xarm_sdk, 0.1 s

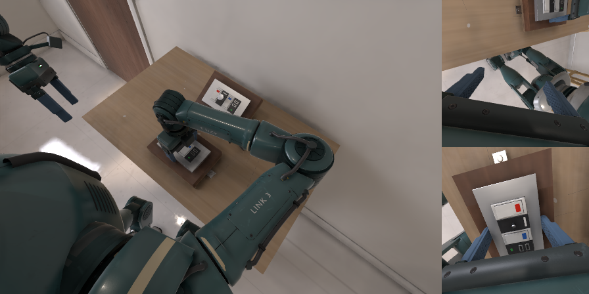R 359 -55 56, 0 0 -100, 97 -25 0, 88. L 288 229 189, -14 -48 -87, -57 -68 46, 110. Base. Camera 139 -267 647, 41 16 -90, 40 -92 2
right.set_servo_cartesian([359.1, -55.4, 55.6, 179.9, -0.2, 75.3])
right.set_gripper_position(679)
left.set_servo_cartesian([288.5, 229.4, 189.0, 151.8, -10.1, -34.9])
left.set_gripper_position(850)
base.move(0.0, 0.0, 0.0)

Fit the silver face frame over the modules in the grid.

right.set_servo_cartesian([359.2, -55.3, 40.0, 180.3, 0.0, 75.6])
right.set_gripper_position(599)
left.set_servo_cartesian([289.9, 229.3, 188.9, 151.7, -10.0, -34.9])
base.move(-0.1, 0.1, 0.0)
